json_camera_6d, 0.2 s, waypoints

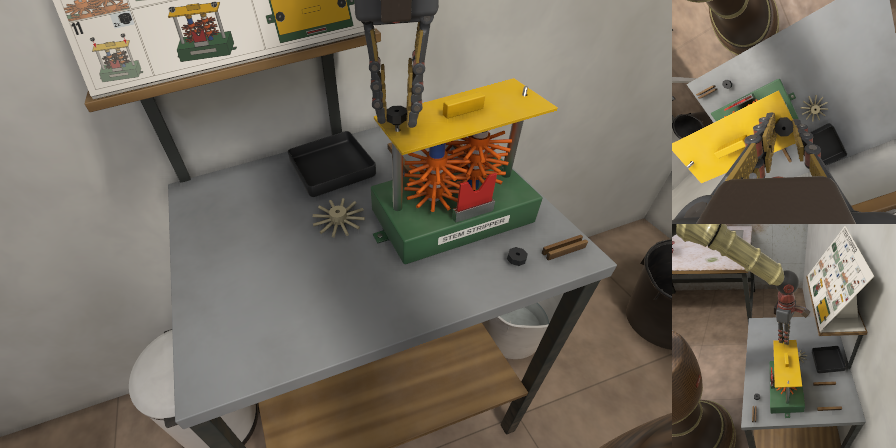R 83 -161 564, 11 70 71, -99 1 15, 27. Base. Camera 545, -11 -70 -71
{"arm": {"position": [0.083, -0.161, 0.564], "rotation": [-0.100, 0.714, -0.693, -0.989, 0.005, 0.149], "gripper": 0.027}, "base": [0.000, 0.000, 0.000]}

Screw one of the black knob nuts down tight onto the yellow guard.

{"arm": {"position": [0.083, -0.158, 0.566], "rotation": [0.064, 0.703, -0.709, -0.992, 0.123, 0.033], "gripper": 0.017}, "base": [0.000, 0.000, 0.000]}
